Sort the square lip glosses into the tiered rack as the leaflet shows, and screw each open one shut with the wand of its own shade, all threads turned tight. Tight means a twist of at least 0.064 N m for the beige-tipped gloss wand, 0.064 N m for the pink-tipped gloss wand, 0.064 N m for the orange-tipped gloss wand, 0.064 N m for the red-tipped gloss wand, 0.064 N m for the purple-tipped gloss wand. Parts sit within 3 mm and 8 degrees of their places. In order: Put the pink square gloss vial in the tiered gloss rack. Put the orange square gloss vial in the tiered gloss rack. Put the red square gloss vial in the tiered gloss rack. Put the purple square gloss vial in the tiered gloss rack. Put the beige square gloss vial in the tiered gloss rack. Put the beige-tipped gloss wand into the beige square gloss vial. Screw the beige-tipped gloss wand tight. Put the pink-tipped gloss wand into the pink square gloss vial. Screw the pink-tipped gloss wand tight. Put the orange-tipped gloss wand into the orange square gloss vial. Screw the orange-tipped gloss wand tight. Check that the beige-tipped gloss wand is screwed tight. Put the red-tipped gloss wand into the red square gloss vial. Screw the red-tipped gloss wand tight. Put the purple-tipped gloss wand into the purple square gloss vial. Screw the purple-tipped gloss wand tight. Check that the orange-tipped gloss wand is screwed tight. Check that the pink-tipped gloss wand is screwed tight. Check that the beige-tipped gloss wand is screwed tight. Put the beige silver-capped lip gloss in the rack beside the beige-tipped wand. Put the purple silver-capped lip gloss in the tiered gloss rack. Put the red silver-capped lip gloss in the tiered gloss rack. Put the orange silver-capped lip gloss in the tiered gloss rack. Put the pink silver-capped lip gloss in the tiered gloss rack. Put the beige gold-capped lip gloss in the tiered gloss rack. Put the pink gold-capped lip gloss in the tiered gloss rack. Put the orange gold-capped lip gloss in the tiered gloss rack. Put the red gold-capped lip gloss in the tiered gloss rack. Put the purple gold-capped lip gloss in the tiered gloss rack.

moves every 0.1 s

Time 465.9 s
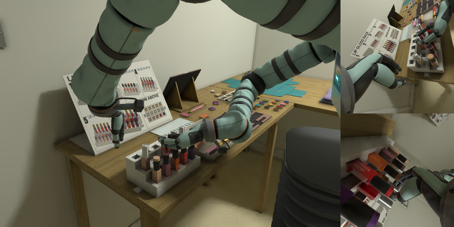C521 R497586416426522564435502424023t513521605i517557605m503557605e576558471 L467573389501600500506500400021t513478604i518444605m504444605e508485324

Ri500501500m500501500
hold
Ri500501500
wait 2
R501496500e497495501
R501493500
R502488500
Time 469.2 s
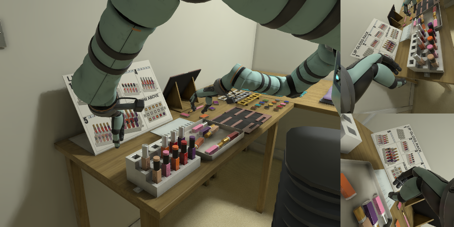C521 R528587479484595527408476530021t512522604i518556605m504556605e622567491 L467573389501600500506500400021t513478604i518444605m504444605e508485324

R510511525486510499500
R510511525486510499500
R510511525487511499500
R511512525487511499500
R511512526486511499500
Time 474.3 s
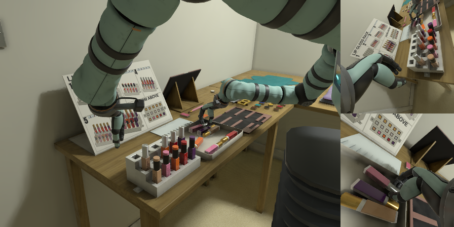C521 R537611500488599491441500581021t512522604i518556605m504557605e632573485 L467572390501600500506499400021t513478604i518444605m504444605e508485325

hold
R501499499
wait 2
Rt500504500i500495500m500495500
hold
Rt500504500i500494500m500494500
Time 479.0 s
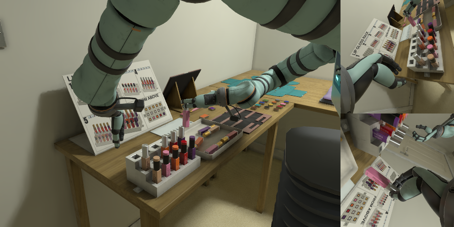C521 R514574458438533571422484440012t512526604i517551605m503551605e609557497 L467573389501600499506499400021t513478604i518444605m504444605e508485324

R496494474513488500500
R496495476513489500500
R497496480511491499500e485491500
R498496486507493499500
R499497493504496500500
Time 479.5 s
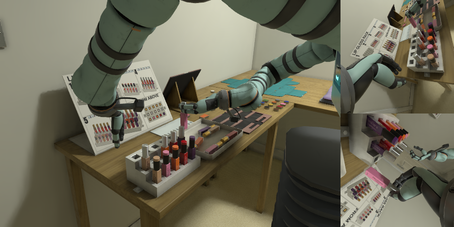C521 R512572447427520565433498426012t512526604i517551605m503551605e602554496 L467573389501600500506500400021t513478604i518444605m504444605e508485324

hold
R501498499
hold
hold
R498497496500499500500
R493496491500497500500
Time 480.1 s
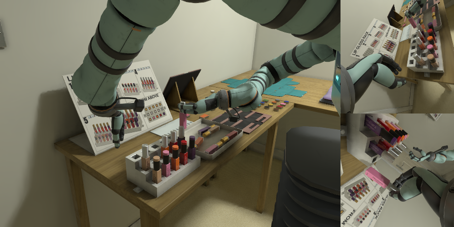C521 R511572446426519564435499424012t512526604i517551605m503551605e601553496 L467572389501600500506499400021t513478604i518444605m504444605e508485324

R487496484500496500500
R481495478500495500500
R478496473500496500500e472500483
R477497470
R476497470
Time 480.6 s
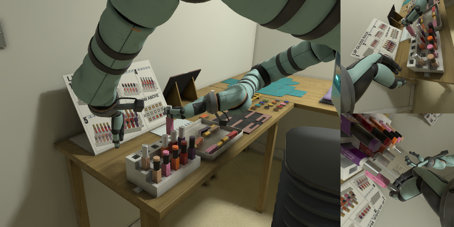C521 R498571432422519560439499421012t512526604i517551605m503551606e588555487 L467573389501600499506499400021t513478604i518444605m504444605e508485324

R477498470
R478498470e474500472
R479498470
R485500470
R493502471
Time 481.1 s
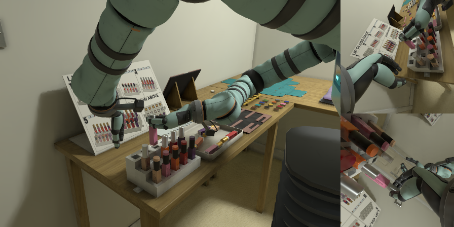C521 R487571415422519560439499421012t511526604i517551605m503551606e575557471 L467573389501600500506500400021t513478604i518444605m504444605e508485324

R503505477
R511507483
R510509491e501506495
R505510498
R502510500
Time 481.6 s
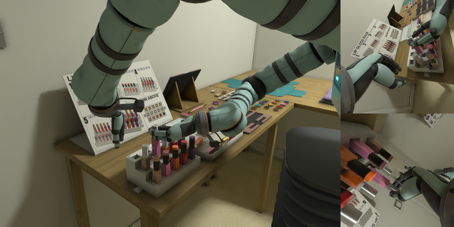C521 R490576409422519560439499421012t511526604i517551605m503551606e575561465 L467573389501600500506500400021t513478604i518444605m504444605e508485324

R501509500
R501506501
R501503500
hold
R502499501
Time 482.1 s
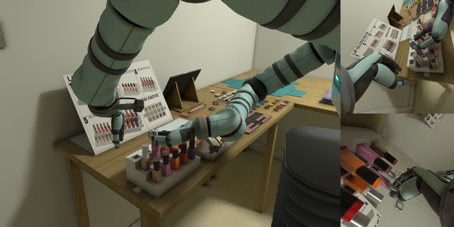C521 R490580409422519560439499421012t511526604i517551605m503551606e575562464 L467573389501600500506500400021t513478604i518444605m504444605e508485324

hold
hold
R501498500t502517494i500490497m501493497
hold
R501498500500502500500
R500499500500504500500
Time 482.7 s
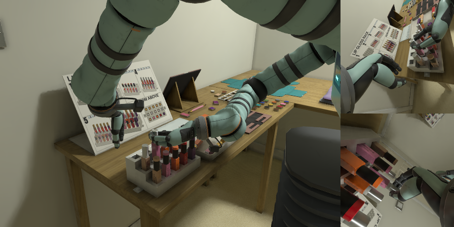C521 R490580409423519561438499421012t512526604i517551605m504551606e575562464 L467573389501600500506500400021t513478604i518444605m504444605e508485324

R500500500500504500500
R501501500
R501503500500501500500
R501503500
R501502500
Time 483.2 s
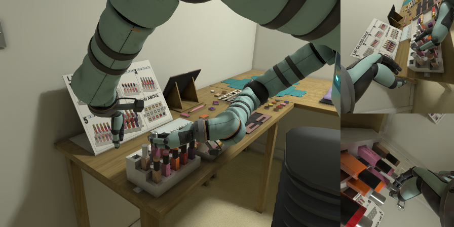C521 R489581409425519564435499424012t512526604i517551606m504551606e576564461 L467573389501600500506500400021t513478604i518444605m504444605e508485324

hold
R502499501
R502498501
hold
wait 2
R502498501
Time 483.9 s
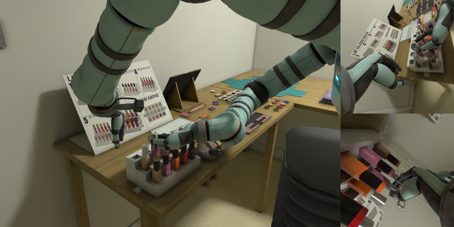C521 R489582409425519564435499424012t512526604i517551606m504551606e576564461 L467573389501600500506500400021t513478604i518444605m504444605e508485324

hold
hold
hold
R501502501
R501505501500501499500
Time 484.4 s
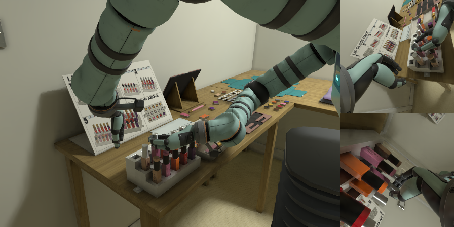C521 R490583409426519564435499424012t512526604i517551606m504551606e576564461 L467573389501600500506500400021t513478604i518444605m504444605e508485324

R502506501
R502505501
R501503500
R501502500
hold
